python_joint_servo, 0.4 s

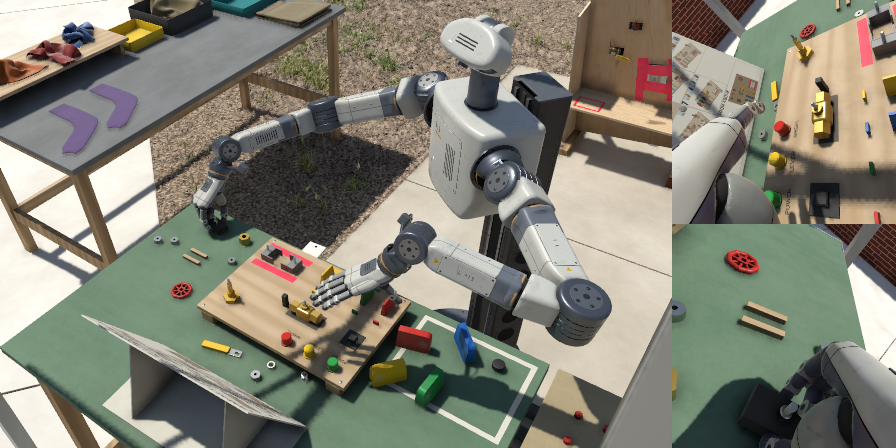R joints 65 34 -62 54 85 -55 -16, 720 -244 859, -8 16 -98, 88 47 0, 18, tips 15 24 124, 15 70 125, 7 43 74, -10 41 66, -21 39 60. L joints 38 83 -31 132 74 -66 28, 442 298 1007, 0 0 -100, -94 35 0, 96, tips 17 31 114, 27 -143 97, 4 -154 102, -18 -145 97, -38 -123 85. Torso joints 680. Base. Camera 715 1161 2013, -19 -73 -65, -96 27 -3
right.servo_j([1.133, 0.600, -1.081, 0.949, 1.485, -0.953, -0.271])
right.gripper.move(0.018)
right.move_thumb(0.015, 0.024, 0.124)
right.move_index(0.015, 0.070, 0.125)
right.move_middle(0.007, 0.043, 0.074)
right.move_ring(-0.010, 0.041, 0.066)
right.move_little(-0.021, 0.039, 0.060)
left.servo_j([0.668, 1.453, -0.545, 2.304, 1.293, -1.144, 0.488])
left.gripper.move(0.096)
left.move_thumb(0.017, 0.031, 0.114)
left.move_index(0.027, -0.143, 0.097)
left.move_middle(0.004, -0.154, 0.102)
left.move_ring(-0.018, -0.145, 0.097)
left.move_little(-0.038, -0.123, 0.085)
torso.move(0.680)
base.move(0.000, 0.000, 0.000)

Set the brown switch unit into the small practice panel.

right.servo_j([1.186, 0.631, -1.115, 0.997, 1.504, -0.983, -0.225])
right.gripper.move(0.001)
right.move_thumb(0.017, 0.044, 0.119)
right.move_index(0.018, 0.051, 0.120)
right.move_middle(0.007, 0.043, 0.069)
right.move_ring(-0.010, 0.041, 0.060)
right.move_little(-0.020, 0.039, 0.056)
left.move_thumb(0.018, 0.032, 0.114)
left.move_little(-0.038, -0.124, 0.084)
